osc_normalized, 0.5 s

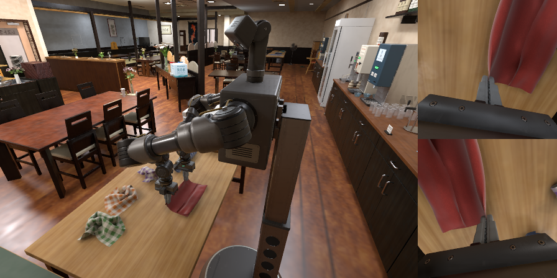R 423 -121 47, 0 0 -100, 100 -3 0, 2. L 430 87 47, 0 0 -100, -100 3 0, 2. Base. Camera -57 804 841, 30 -84 -45, -94 -34 0

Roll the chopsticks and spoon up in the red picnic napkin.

[-0.204, 0.001, 0.222, 0.006, -0.070, 0.000, 1.00, -0.197, 0.012, 0.216, -0.006, -0.075, 0.003, 1.00, 0.000, 0.000, 0.000]
